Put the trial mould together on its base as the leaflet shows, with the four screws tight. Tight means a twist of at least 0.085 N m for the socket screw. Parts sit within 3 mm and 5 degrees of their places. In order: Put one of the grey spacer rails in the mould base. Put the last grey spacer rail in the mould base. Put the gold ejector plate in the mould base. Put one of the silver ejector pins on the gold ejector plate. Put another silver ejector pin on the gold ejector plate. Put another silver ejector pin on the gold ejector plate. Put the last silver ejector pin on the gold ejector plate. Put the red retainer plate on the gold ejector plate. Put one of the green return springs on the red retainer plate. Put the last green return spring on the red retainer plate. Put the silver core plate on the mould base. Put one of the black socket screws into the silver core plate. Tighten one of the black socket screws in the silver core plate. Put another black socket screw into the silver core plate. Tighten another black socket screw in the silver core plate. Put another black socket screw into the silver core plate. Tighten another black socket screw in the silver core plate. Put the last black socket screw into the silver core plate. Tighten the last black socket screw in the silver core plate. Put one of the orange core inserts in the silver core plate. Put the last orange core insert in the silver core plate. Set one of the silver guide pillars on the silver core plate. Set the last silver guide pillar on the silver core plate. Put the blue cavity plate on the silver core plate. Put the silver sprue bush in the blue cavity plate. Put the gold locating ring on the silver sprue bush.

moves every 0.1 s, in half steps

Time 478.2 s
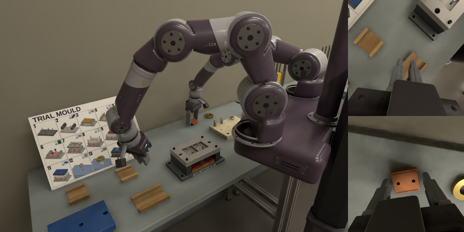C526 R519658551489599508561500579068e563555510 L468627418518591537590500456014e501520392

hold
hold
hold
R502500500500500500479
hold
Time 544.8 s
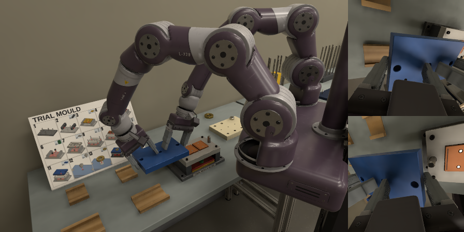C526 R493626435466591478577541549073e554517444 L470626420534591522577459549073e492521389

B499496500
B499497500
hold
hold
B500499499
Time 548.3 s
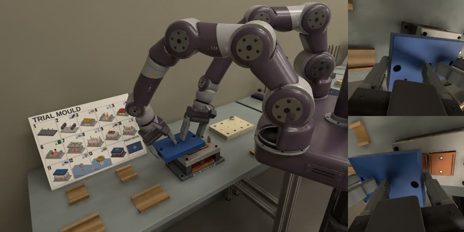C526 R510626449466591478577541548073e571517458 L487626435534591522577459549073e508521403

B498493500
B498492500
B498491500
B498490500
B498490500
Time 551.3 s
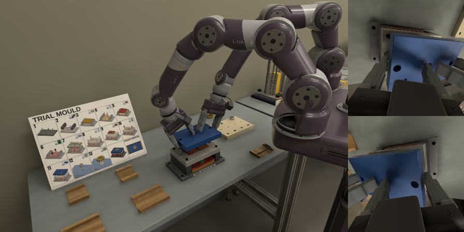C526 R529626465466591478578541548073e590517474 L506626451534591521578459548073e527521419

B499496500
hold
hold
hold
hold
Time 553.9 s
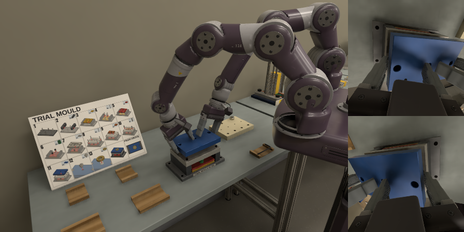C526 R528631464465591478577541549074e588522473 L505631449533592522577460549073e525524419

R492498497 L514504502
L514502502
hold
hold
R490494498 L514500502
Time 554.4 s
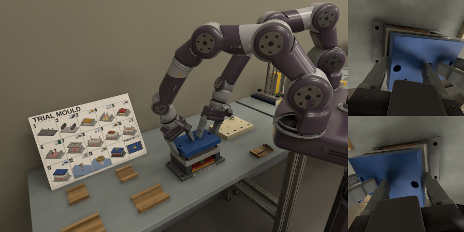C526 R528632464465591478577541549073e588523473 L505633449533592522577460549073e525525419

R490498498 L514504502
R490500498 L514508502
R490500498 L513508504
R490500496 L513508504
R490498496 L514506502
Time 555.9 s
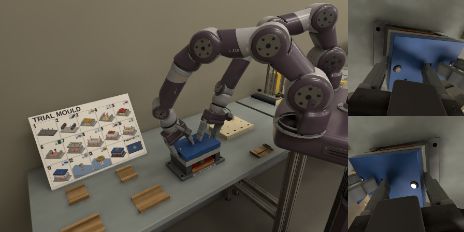C526 R528637464465591478577541549073e588527473 L505637449533592522577460549073e524529419

R496494499500500502500 L510496502
R498494500 L508496501
R500496500 L506496501
R502496500 L504494501500500500500
R504496503 L502494500
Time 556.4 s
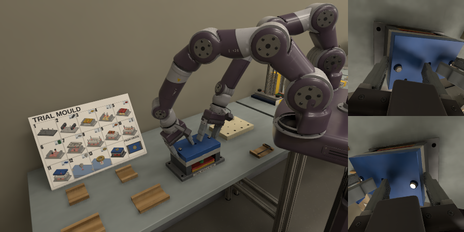C526 R528637464465591478577541549072e588527473 L504637448533592522577460550072e524529419

R504496503500500500500 L500494498
R506496503 L498496498
R508494503 L494494497
R509482506 L494482497
R511470506 L495470495
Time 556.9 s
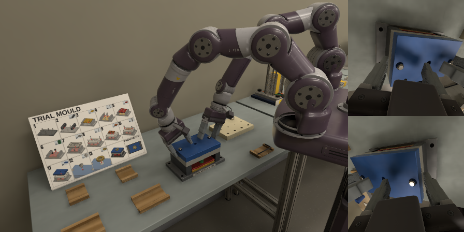C526 R529634465465591478577541549072e589525474 L503634448534592522577460549072e523528419

R515456509 L491456492
R516450511 L487450492
R513466506 L493466495
R508486503 L498486498
hold
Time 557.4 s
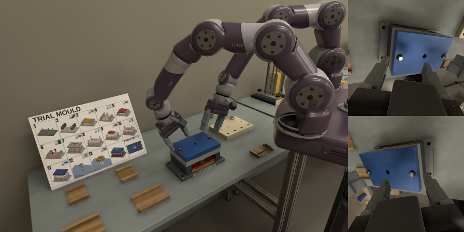C526 R532627467465591478577541549072e592518475 L501627446534592522577460549072e524523417

hold
R507498505 L494496489503500505500
R514498513500500500470 L484492473505500509500
R526498527503500496500 L477490459506498513500
R537498541505500493500 L469488454506496513500
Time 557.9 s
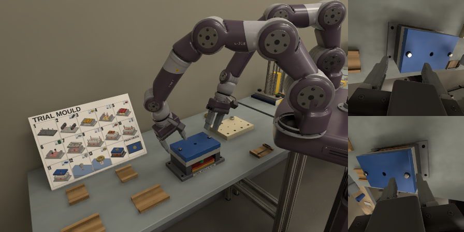C526 R535627471467592479577539550042e594517476 L496626440527593525579463549072e525521413

R547496555506500491500 L466488453508496514500
R555496569506500491500 L466488453507498516500
R556500575506500489500 L473490459506498513500
R556506577506498489500 L478492466504498511500
R551512580508498489500 L489494480
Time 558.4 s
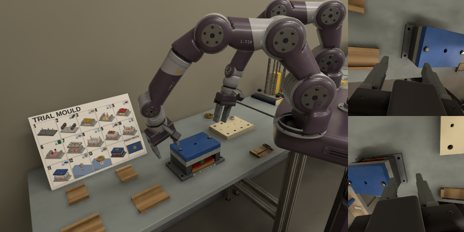C526 R548627489475595483580530552042e597513485 L488624429517593532582469548072e524519404

R544516583508500489500 L497496493
R542522585508500489500
R542526585508500489500
R542524585508500489500
R542522585508500489500
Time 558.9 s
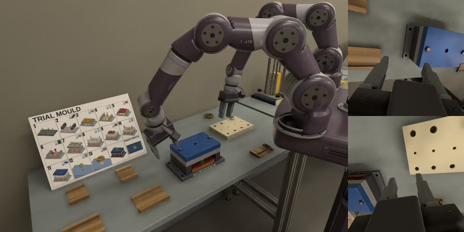C526 R558633511483598489582520554042e597515497 L488624429517594531582469548072e524518403

R542522585508500489500
R542522583508500489500
R540522584508500489500
R538524584508500489500
R540528582510500490500
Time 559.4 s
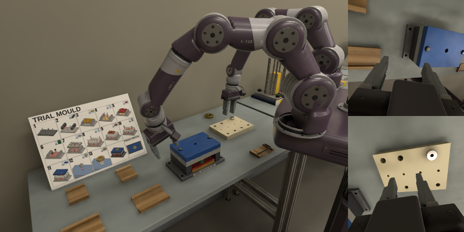C526 R568639532493600494583510555042e598521510 L488623429517594531582469549072e524518403

R544530575508500489500
R540532562508500489500
R533532544508500491500
R521526528507500493500
R514516515
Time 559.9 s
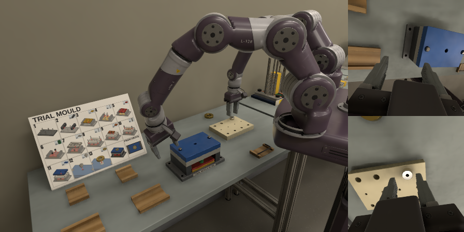C526 R576647545500600499583501555042e599529519 L488623429517594531582469549072e525518403

R507506507
hold
hold
hold
R501512496
R501524496
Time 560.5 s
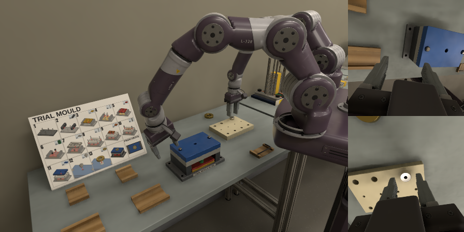C526 R577648545500600500583500555042e599530519 L488623429517594531582469549072e524518403

R501530496
R500528498
R501516496
hold
R502498498
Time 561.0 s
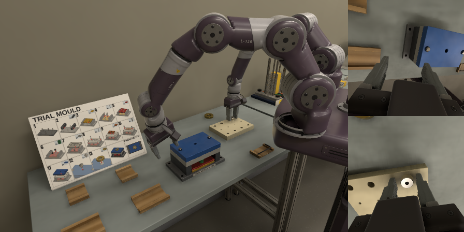C526 R576654545500600500583500555042e598535520 L488623429517594531582469549072e525518403

hold
hold
R502498500
R504498503500500502476
hold
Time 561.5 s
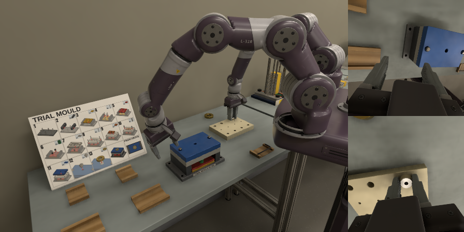C526 R577654545500600499583501555025e598535520 L488623429517594531582469548072e524518403

hold
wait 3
R502492500500500500490
R504486501
R504472499
R503460496
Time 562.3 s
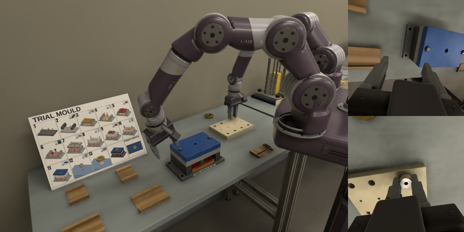C526 R577651545499600499583501555025e599532520 L488624429517594531582469549072e525518403

R496450489500496498500
R488444478500492498500
R478438462500490500500
R471436448498490500500
R464442439498490500500
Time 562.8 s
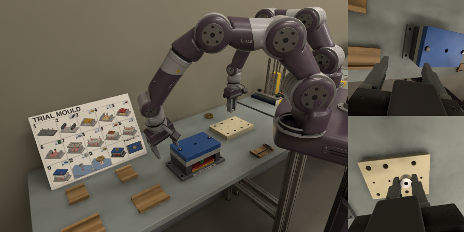C526 R572637538500600500580500561025e599520512 L488623429517594531582469549072e524518403

R461454434498492500500
R456468427498492502500
R450480424498490502500
R450486424498490500500
R450486424500490500500
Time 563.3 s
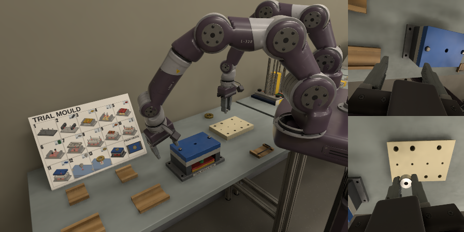C526 R560629520501600500574500567025e593514499 L488623429517594531582469549072e524518403

R450486424500492502500
R450486424498492502500
R449484422498490502500
R449484420498490500500
R449484422498490502500
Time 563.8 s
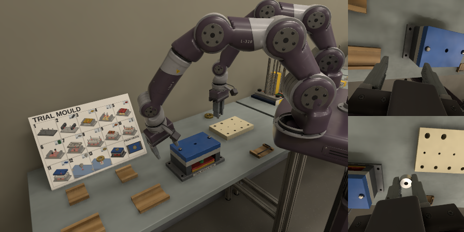C526 R547625499501600500568499573025e587513486 L488623429517594531582469549072e525518403

R450486424498490502500
R452488425498490502500
R453490423500492502500
R451496422500492502500
R448500424498490500500
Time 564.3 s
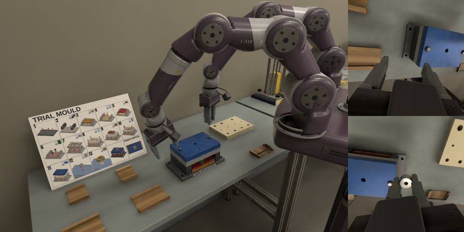C526 R534623480500600500562499578025e581515475 L488623429517594531582469549072e525518403

R448502426498490500500
R448502426498490502500
R455506431500492502500
R462510440500492502500
R470512452498490502500
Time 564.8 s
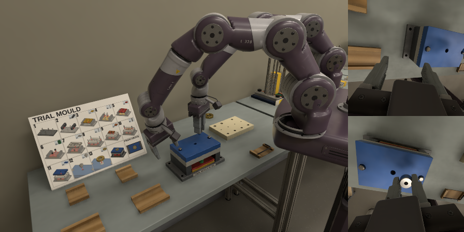C526 R521624461501600500555499583025e574523465 L488624429517594531582469549072e525518403

R478512464498490502500
R486510475
R492506486
R497500493
hold
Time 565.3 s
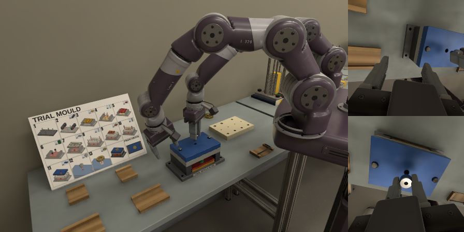C526 R516627456501600500552500586025e572528462 L488624429517594531582469548072e525518403

hold
hold
hold
R504506503
R506514503
R504516503
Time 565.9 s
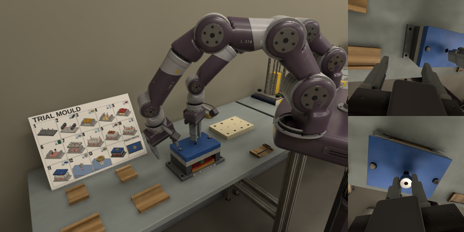C526 R517629456501600499552500586025e572529462 L488624429517594531582469548072e525518403

R501514504
R501508504
hold
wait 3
R504500499
hold
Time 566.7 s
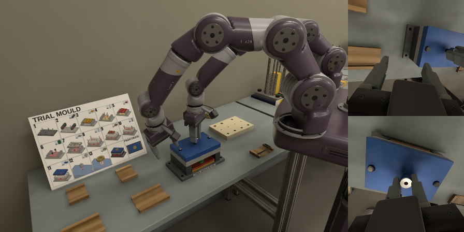C526 R517631456500600499552500586025e571530462 L488624429517594531582469548072e525518403

R502502498
R502504498
R504506501
R504506501
hold
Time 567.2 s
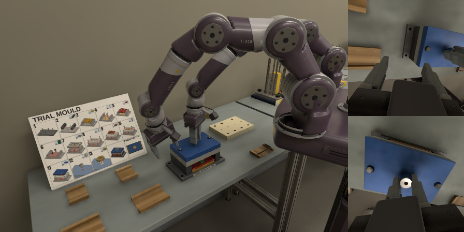C526 R517633456500600500552500586025e571531462 L488624429517594531582469548072e525518403

R504500501
hold
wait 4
R506496501
hold
hold
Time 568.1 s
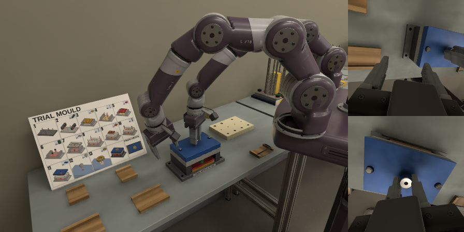C526 R517633456500600499552501586025e571531462 L488624429517593531582469548072e525518403

R506504501500502500500
R506508499
R504508501
R504506501
R504504501
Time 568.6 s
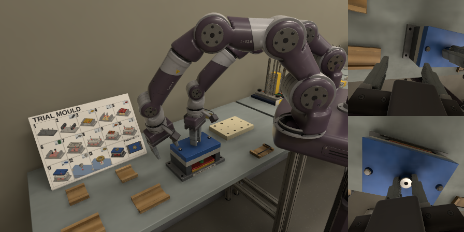C526 R517635456500600499552501585025e570532462 L488624429517594531582469548072e525518403

R504502501
R504502501
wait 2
R504502501500500500515
R504500499
hold
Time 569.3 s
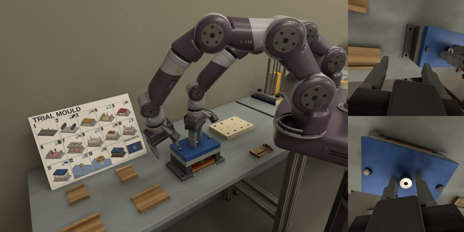C526 R517635456500600499552500585040e570533462 L488624429517594531582469548072e525518403

R504494501
R504484501
R504474501
R502464500
R502460500
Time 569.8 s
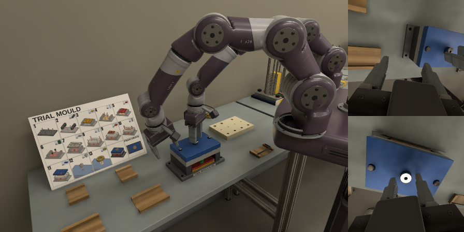C526 R517629456500600499552501585040e571529462 L488624429517594531582469548072e525518403

R504472501
hold
hold
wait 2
R505498507
R507498516
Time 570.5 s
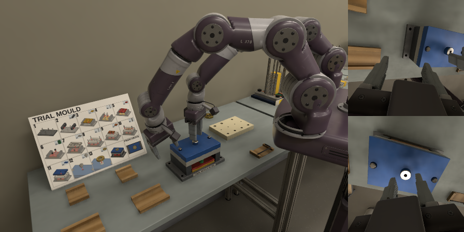C526 R517627456500600499552500585040e572527462 L488624429517594531582469548072e525518403

R509498528502502500500
R513496541502504500536
R518496558502506502500
R523494575502506502500
R526494586502506502500
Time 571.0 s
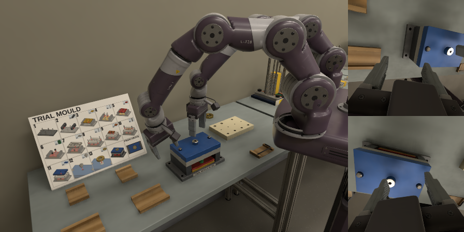C526 R520626469499600501556500583076e574524469 L488624429517593531582469548072e525518403

R527498588502506500500
R527506590502506500500
R527514592502506500500
R527520592502506500500
R528522592502506502500
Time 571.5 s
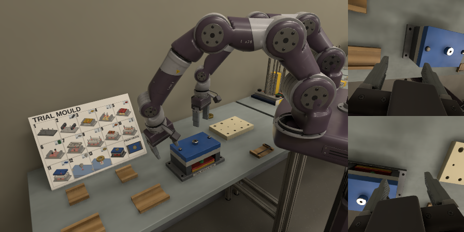C526 R527629493498600501560500580076e577523482 L488624429517593531582469548072e525518403

R529524590502506502500
R527522590502506500500
R525522588502506500500
R523520587504506503500
R525520588504506503500
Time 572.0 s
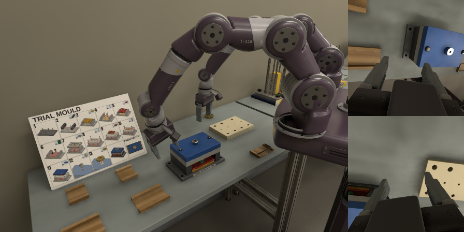C526 R533635516497600502564501577076e579527496 L488624429517594531582469548072e525518403

R525520590504506501500
R525520590502508500500
R525522590502508502500
R527524590504506503500
R527522590504506503500
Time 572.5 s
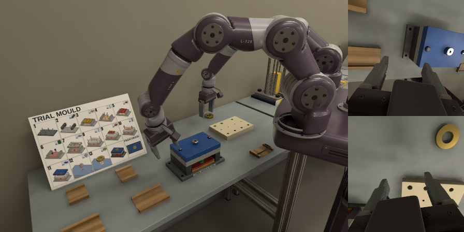C526 R539641540496600503569500573076e583535510 L488623429517594531582469549072e525518403

R527522590502506502500
R525522588502506502500
R525526579504506501500
R522530569504506501500
R517532556504506503500
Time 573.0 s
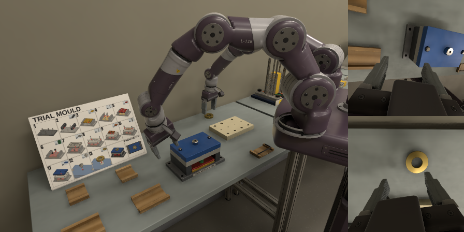C526 R545648560495600505572500569076e587547522 L488623429517594531582469549072e525518403

R511528543504506503500
R507520528
R503510515
R503504507
hold
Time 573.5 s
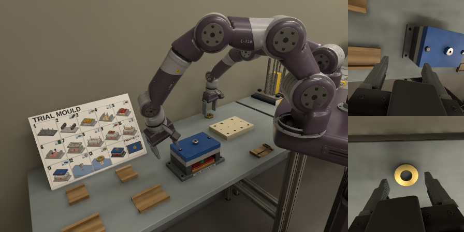C526 R547654569495600506574500567076e589554525 L488623429517594531582469549072e525518403

hold
hold
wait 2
R498498498
hold
hold
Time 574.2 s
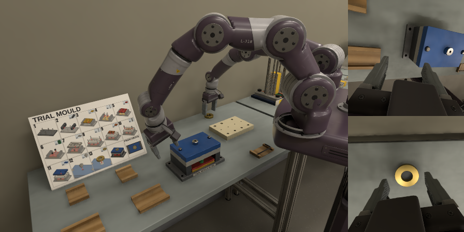C526 R547654569494600506574500567076e588554525 L488623429517594531582469549072e525518403

hold
R502510500
R502522502
R504530503
R504528503
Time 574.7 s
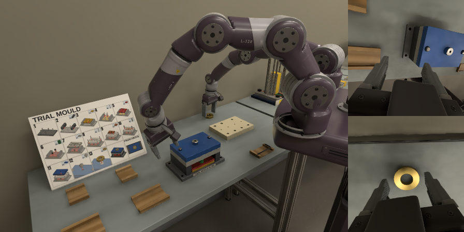C526 R547658569495600506574500567076e588559525 L488623429517594531582469549072e525518403

hold
R502504498
hold
hold
R502498498500500500473
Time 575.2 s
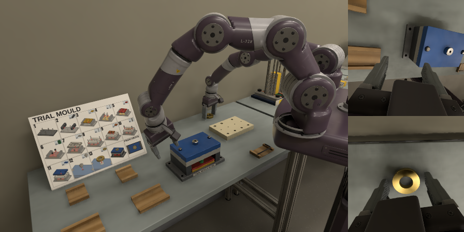C526 R547660569494600506574500567076e589561525 L488623429517594531582469549072e525518403

hold
hold
hold
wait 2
R502492498500500502490
R502484498
